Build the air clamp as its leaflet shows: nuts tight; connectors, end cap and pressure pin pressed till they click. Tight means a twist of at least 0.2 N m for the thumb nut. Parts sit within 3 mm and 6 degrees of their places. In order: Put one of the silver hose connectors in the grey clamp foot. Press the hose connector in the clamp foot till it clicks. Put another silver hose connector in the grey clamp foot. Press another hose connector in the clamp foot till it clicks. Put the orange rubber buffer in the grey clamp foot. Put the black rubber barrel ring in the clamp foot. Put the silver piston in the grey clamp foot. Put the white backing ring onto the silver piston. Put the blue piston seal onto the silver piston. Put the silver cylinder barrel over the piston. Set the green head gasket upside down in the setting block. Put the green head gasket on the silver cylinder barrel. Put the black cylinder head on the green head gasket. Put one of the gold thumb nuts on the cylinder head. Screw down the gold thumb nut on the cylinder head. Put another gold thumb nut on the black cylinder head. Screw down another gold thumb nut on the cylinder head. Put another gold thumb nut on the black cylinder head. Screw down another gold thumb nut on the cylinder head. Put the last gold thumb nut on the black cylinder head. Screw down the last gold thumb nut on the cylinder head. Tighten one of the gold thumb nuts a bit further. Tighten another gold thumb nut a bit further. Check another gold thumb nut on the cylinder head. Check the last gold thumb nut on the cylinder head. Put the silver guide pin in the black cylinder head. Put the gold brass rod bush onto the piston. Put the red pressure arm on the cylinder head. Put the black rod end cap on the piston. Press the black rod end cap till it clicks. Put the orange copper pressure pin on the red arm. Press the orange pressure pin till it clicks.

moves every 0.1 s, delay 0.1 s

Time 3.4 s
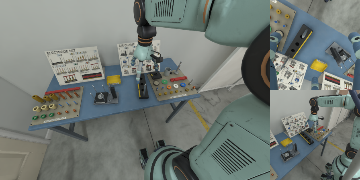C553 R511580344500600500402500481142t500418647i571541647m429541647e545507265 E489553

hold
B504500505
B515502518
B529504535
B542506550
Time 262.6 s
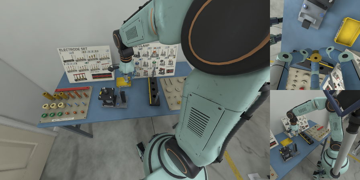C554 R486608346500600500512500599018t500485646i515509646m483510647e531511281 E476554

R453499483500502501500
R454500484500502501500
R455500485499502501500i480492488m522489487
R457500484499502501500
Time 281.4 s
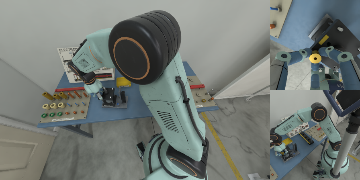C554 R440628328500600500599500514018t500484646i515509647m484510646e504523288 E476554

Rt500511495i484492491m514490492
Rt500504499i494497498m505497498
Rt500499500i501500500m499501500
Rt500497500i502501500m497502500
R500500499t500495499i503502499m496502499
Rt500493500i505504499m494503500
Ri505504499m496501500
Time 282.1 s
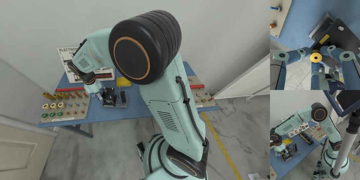C554 R440628328500600500599500514029t500478646i520511647m480512646e504523288 E476554

Ri503502500m498501501
R500500500500497500500
R500500500500485500500
R500499501500471500500
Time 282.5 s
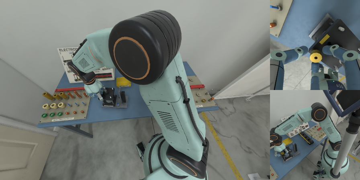C554 R440628328500600500598500519035t500475646i523514646m478513647e504523288 E476554

R500499501500459500500
R500500500500451500500
R500500500500449500500
R501500500500452500500
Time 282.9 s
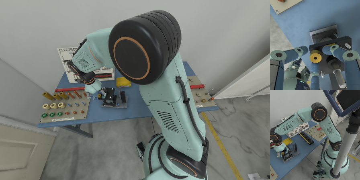C554 R440628328500600500567500574035t500475646i523513646m478513647e504523288 E476554

R501500500500462500500
R500500500500473500500
R500500500500486500500
R500500500500495500500
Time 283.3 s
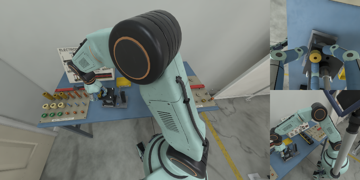C554 R440628328500600500521500598035t500475646i523513646m478513647e504523288 E476554

hold
hold
Rt500504500i496497500m504497500
hold
Rt500504500i496497500m504497500
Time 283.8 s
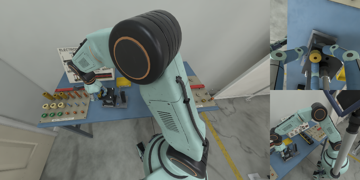C554 R440628328500600500520500598034t500476646i522513647m479513647e504523288 E476554

Rt500504500i496498500m504497500
Rt500504500i496498500m504497500
Rt500504500i496498500m505497500
Rt500504500i499500500m500500499
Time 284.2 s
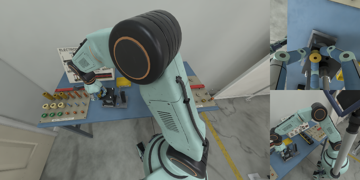C554 R440628328500600500520500598023t500481646i517510647m483509647e504523288 E476554

Rt500503499i495497498m506497497
Rt500509495i487493493m514492492
Rt500513493i482489489m519489489
Rt500510495i486492492m516491492
Rm515492492
R500499500500503500500
R499499500500515500500
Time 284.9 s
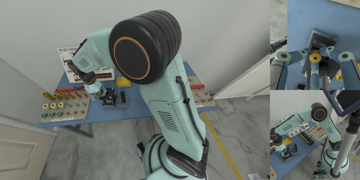C554 R440628328500600500520500598019t500483646i516509646m485509646e504523288 E476554

R499499500500529500500
R499500500500541500500
R499500500500550500500t500511494i484492491m516490490
R499499500500551500500t500513494i482491490m518488489
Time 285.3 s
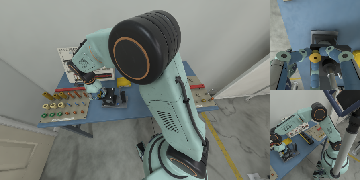C554 R440628328500600500565500576019t500483646i516509646m485509646e504523288 E476554

R499499500500547500500t500514493i480490489m520487488
R500500500500537500500i480490488
R500500500500527500500
R500499500500515500500t500511494i483491490m517489490
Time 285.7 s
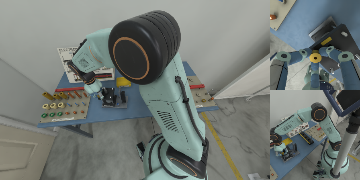C554 R440628328500600500597500523018t500484646i516509646m485509646e504523288 E476554

Rt500509496i486493493m514491493
hold
hold
Rm514491492
Rt500507497i489495495m511493495
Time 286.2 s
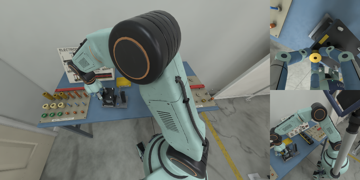C554 R440628328500600500599500514019t500483646i516509646m485509647e504523288 E476554

Rt500503499i496498498m504498498
Rt500499500i501500500m499501500
Rt500497500i503502500m497502500
Rt500495500i504502500m496502500
Rt500493500i506504500m494503500
Ri504502500
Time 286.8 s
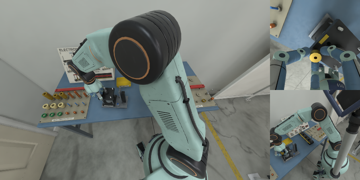C554 R440628328500600500599500514027t500479646i520511647m481511647e504523288 E476554

Ri502501500
R500500500500498500500m499500500
R500501500500486500500
R500501499500471500500
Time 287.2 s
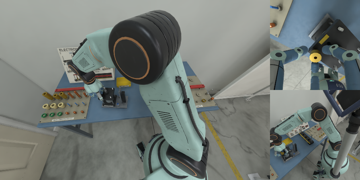C554 R440628328500600500598500519035t500474646i523513647m477513647e504523288 E476554

R500500500500458500500
R500500501500451501500
R500500501500450501500
R500500500500453500500
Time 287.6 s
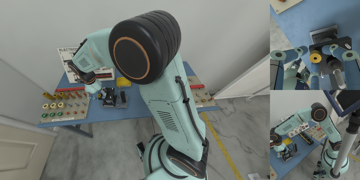C554 R440628328499600499567501574035t500474646i523512647m477513647e504523288 E476554

R500500500500462500500
R500500500500473500500
R500500500500485500500
hold
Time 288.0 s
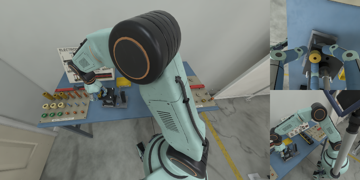C554 R440628328500600499522501598035t500474646i523512647m477513647e504523288 E476554

hold
Rt500504500i495498500m505497499
hold
Rt500504500m505497500
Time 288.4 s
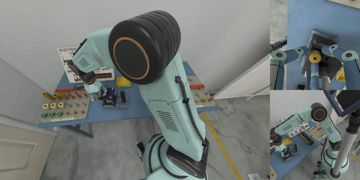C554 R440628328500600499520501598031t500476646i520512647m479511647e504523288 E476554

Rt500504500i496497500m504498500
Rt500504500i496497500m504498500
Rt500504500i496497500m500501500
Rt500504500i499500499
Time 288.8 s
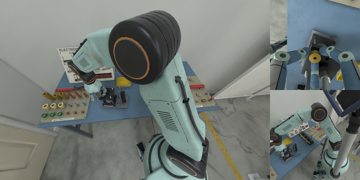C554 R439628328500600499521501598022t500482647i516509647m482510647e504523288 E476554

Rt500505498i492496496m509495496
Rt500509495i486492492m516491492
Ri487492493
Rt500509495i485491492m516491492
Ri486492492
R500499500500502500500m515492492
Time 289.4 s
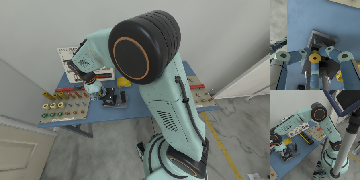C554 R440628328500600499521501598019t500483646i515508646m484509646e504523288 E476554

R500499500500515500500
R500499499500530500500
R500499499500542500500
R500499499500549500500t500510495i484493492m515490492
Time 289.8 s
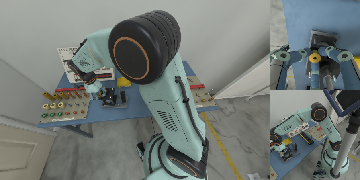C554 R440628328500600499542501591019t500483646i516508646m485510646e504523288 E476554

R500499499500550500500t500512494i482492490m516489490
R500498499500548500500t500513494i480491489m518487489
R500498499500538500500t500514493i478491488m518487488
R499498499500527500500
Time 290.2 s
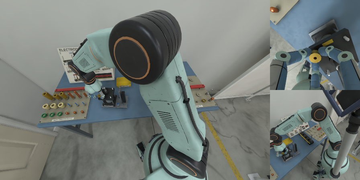C554 R440628328500600500592501539019t500483645i516508646m485510646e505523288 E476554

R499498499500515500500
R499498499500505500500
hold
hold
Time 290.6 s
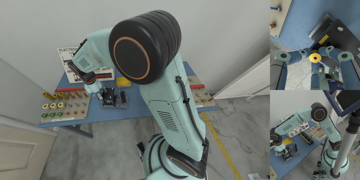C554 R440628328500600500599500514019t500483645i516508646m485510646e504523288 E476554

Rt500507497i488495495m509493495
Rt500499500i499500500m501500500
Rt500498500i502501500m498501500
Rt500496500i503502500m497502500
Rt500493500i505503499m494502499
Ri505504499m494502500
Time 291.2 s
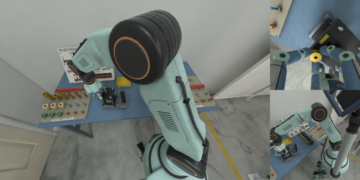C554 R439628328500600500599500514024t500481646i519510647m483511646e504523288 E476554

Rt500496501i503503500
Ri501501500
R501500500500492500500
R501500500500478500500
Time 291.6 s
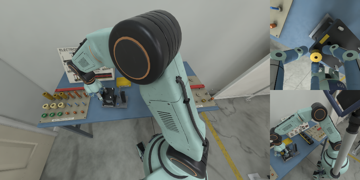C554 R439628328500600500599500516036t500474647i523513647m478513646e505523288 E476554

R500500501500464500500
R500500501500454500500
R501501500500450500500
R501501500500450500500
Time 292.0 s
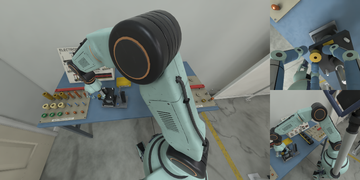C554 R440628328500600500580500559036t500474647i523513646m478513646e504523288 E476554

R500500500500456500500
R500500501500466500500
R500500500500479501500
hold
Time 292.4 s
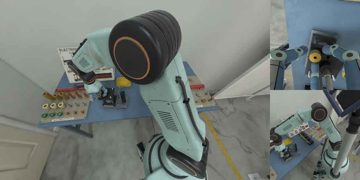C554 R440628328500600500528500596036t500474647i523513646m478513646e504523288 E476554

R500500500500498500500
hold
hold
R500498500500504500500
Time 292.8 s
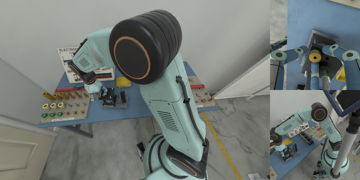C554 R440628328500600500520500598036t500474647i523513646m478513646e505523288 E476554

R500495500500509500500
R500491499500513500500
R499489499500516500500
R499490500500515500500
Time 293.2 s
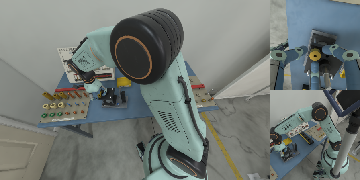C554 R440626328500600500532500595036t500474647i523513646m478513646e505522288 E476554

R500492501500512500500
R500496501500507500500
R500499500
hold
